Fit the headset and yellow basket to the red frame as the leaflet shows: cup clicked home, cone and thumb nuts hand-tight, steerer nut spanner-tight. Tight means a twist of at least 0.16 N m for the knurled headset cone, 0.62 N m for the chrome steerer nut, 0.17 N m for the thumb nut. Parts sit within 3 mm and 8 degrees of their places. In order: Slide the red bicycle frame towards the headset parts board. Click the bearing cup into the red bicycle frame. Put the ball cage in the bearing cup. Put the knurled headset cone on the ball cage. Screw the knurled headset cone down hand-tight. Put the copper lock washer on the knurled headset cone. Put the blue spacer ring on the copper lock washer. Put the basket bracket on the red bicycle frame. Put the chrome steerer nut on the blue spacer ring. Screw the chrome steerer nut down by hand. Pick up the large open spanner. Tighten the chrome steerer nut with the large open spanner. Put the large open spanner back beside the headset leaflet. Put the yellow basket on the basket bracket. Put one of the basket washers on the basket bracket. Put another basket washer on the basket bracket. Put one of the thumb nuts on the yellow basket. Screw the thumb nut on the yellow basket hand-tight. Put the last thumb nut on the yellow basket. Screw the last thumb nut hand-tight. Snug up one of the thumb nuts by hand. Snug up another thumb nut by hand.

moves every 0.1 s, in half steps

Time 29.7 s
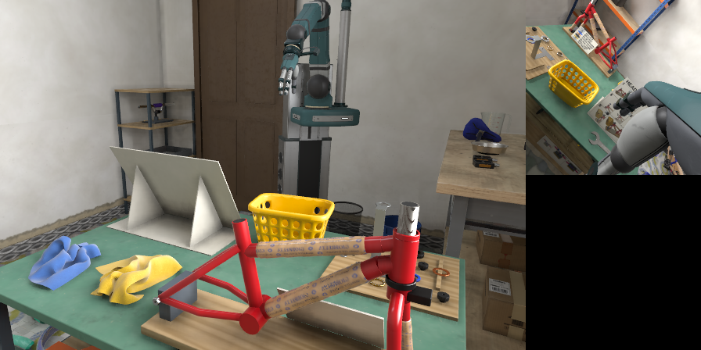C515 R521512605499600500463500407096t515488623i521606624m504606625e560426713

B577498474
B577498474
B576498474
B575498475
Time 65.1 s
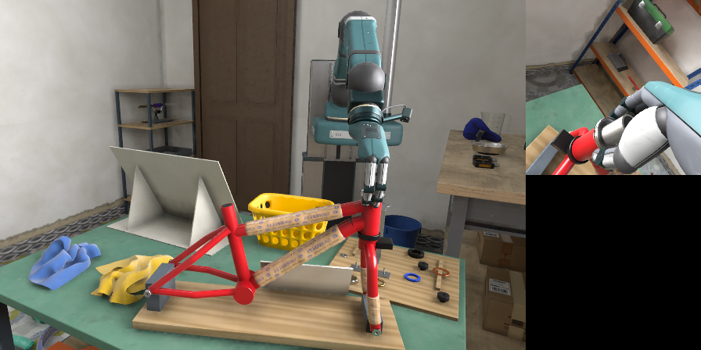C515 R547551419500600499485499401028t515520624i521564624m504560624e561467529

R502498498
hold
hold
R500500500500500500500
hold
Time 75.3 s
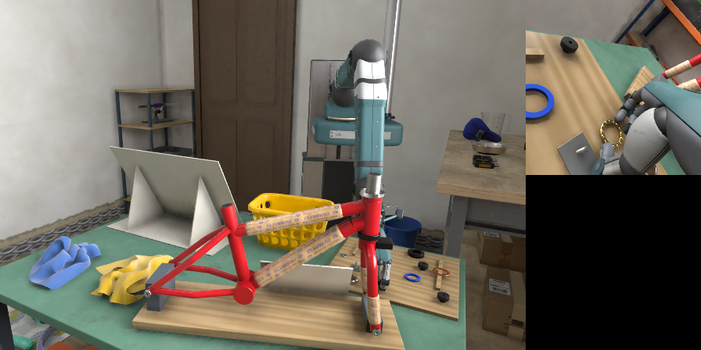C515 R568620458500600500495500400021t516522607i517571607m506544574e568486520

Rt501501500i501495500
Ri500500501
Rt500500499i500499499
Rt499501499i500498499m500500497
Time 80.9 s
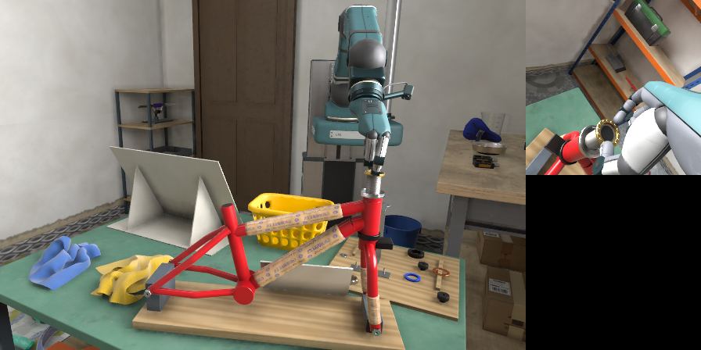C515 R547541419500600500484500401018t517523607i517569608m506545563e561463532

R500510500
R500510500
R500510500
R498510500
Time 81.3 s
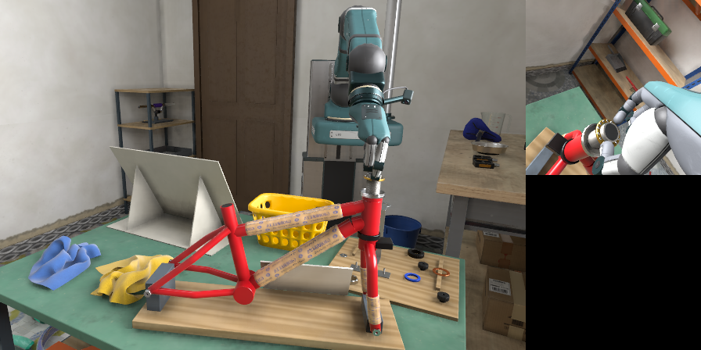C515 R547543419500600500484500401018t517523607i517569608m506545563e561463532

R498510500
R500510500
R500510500
R500510500
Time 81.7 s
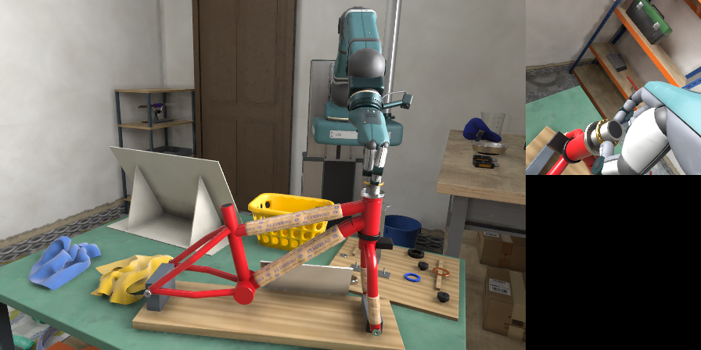C515 R547545419500600500484500401018t517523607i517569608m506545563e561464531

R500508500
hold
hold
Rt499502499
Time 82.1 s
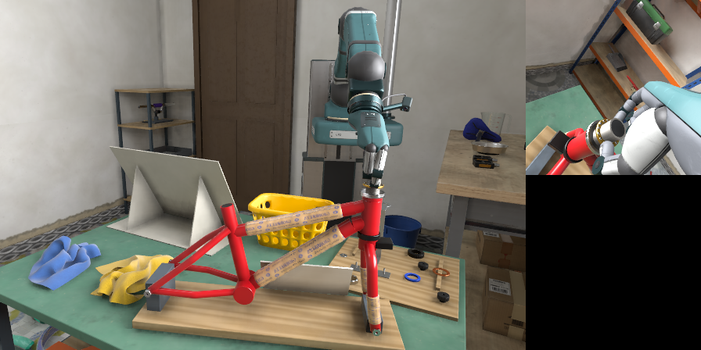C515 R547546419500600500484500401018t517523607i517569608m506545563e561464531

Rt499501499i500498499
Rt500499500i500501500
Rt500497500i500503500
Rt500495500i500505500
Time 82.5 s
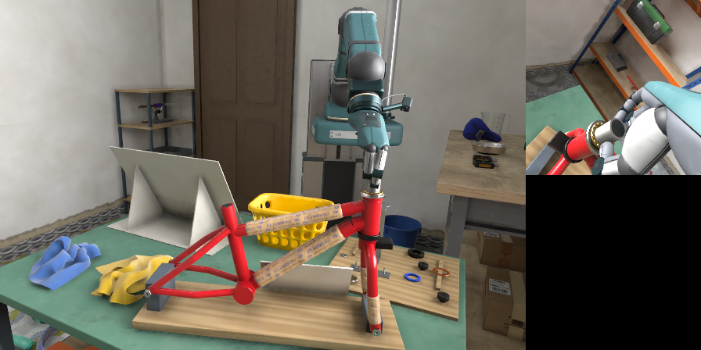C515 R547546419500600500484500401021t516522607i517570608m506545563e561464531

Rt499495500i499507500m500499504
Rm500500506
Rt500498500m500500506
Rm500500506
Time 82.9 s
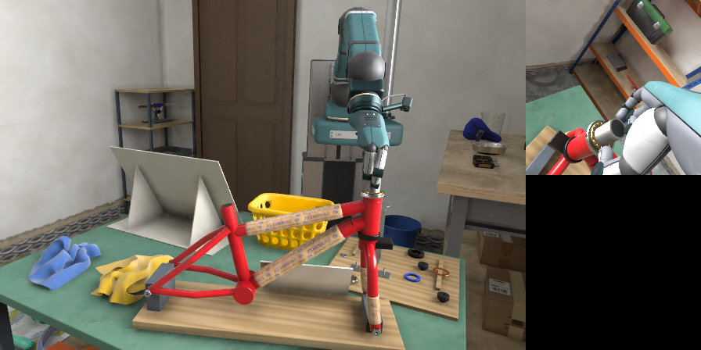C515 R547546419500600500484500401028t516517607i516576608m506544569e561464531

R500484500m500500505
R500460502m500499505
R514446518500498500500
R534446544500496500500
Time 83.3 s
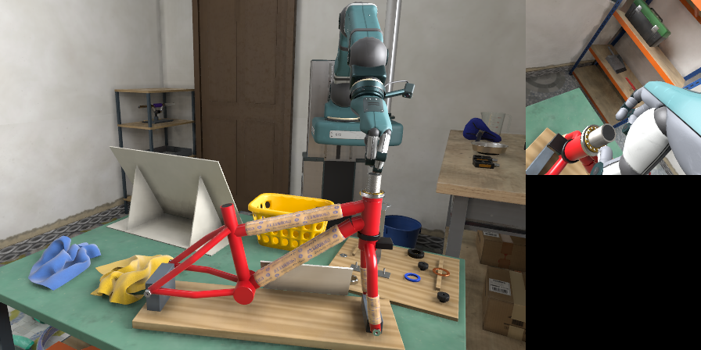C515 R549539422500600500485500401028t516517607i516576608m506543574e561461533

R551474567502494500500
R562510579502492500500
R566538582502490500500
R566546582500490500500
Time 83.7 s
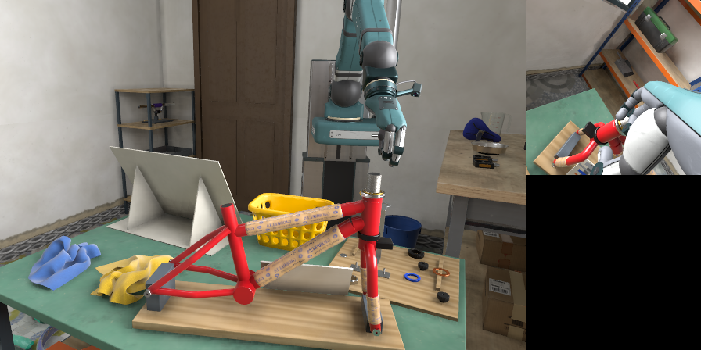C515 R561541438500600500491500400028t516517607i516576608m506543574e566448544

R567544584500490500500
R566542582502488500500
R566544582502488500500
R566544582502488500500
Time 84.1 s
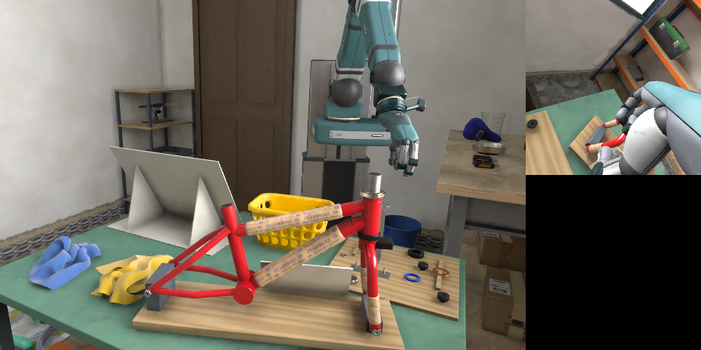C515 R574550455500600499500499400028t516517607i516576608m506543574e571442551

R569544584502486500500
R569542584502486500500
R569544584502486500500
R568544582502484500500
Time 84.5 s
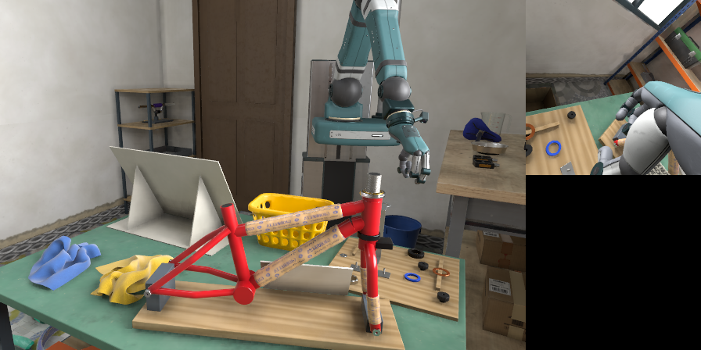C515 R588560473500600500510500401028t516517607i516576608m506543574e576438556

R569544584500482500500
R569546584500482500500
R564554579502484500500
R558568570502484500500
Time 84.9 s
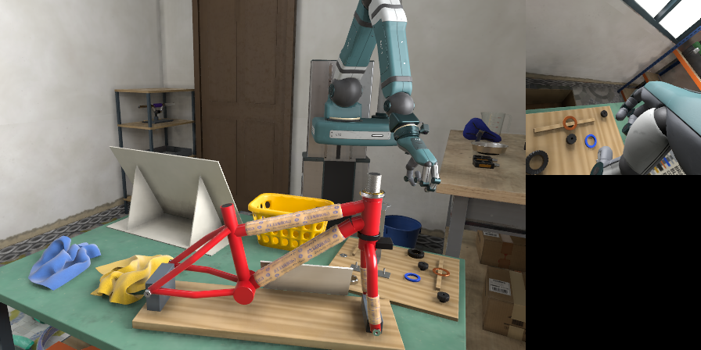C515 R601570490499600500523500403028t516517607i516576608m506543574e581439557

R546586552500488500500
R532600536500492498500
R521608520502496500500
R510608508500498500500
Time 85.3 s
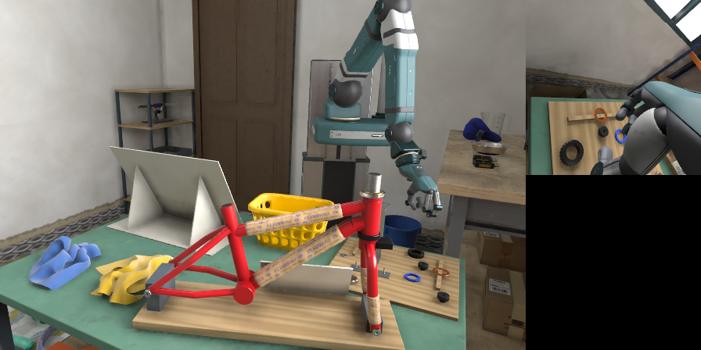C515 R607591496500600501528501404028t516517607i516576608m506543574e589450544

R504592501
R500570502
R500542502500500500500
R500518500
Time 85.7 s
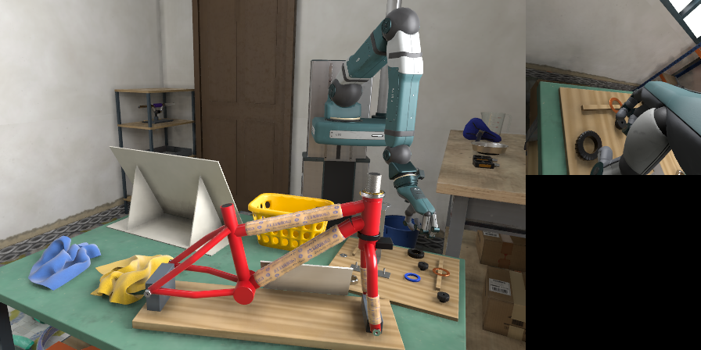C515 R607604496500600500528500404028t516517607i516576608m506543574e592464533

hold
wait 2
Rt500498504i499504506
Rt501491513i498513515
Rt499480517i499523516
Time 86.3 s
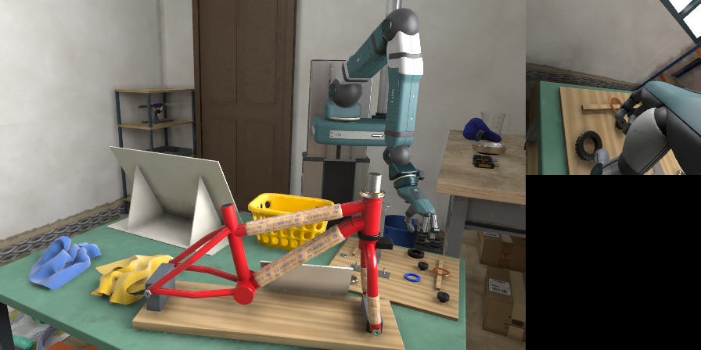C515 R607604496500600500528500404038t517512615i514586619m506543574e592464533

Rt499475512i500521510
Rt501480504
Rt500490499i501506499
Rt499496499
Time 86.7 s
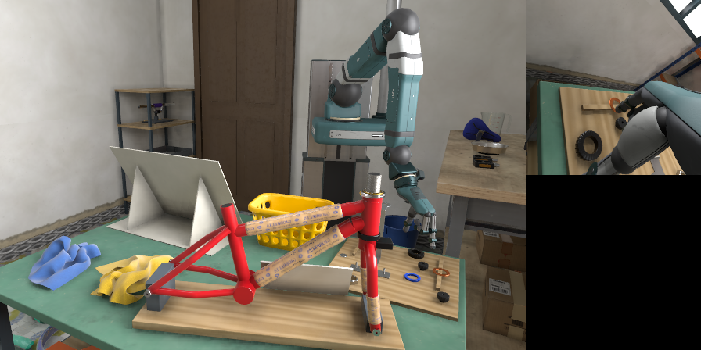C515 R607604496500600500528500404069t517489623i515603624m506543574e592464533

hold
hold
hold
R500514500t500506502i500492501
R500528500t500511501i500487501
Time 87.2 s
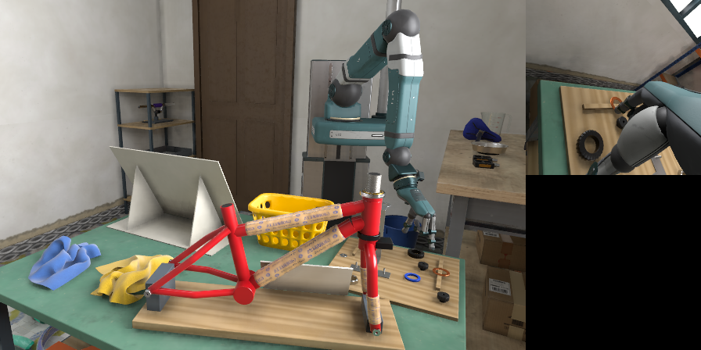C515 R607606496500600500528500404065t515490624i515598626m506543574e592465532

R500540502t500511501
R500542502t500512500
R500538500t500510500i500494499
R500528500t500511500i500497500
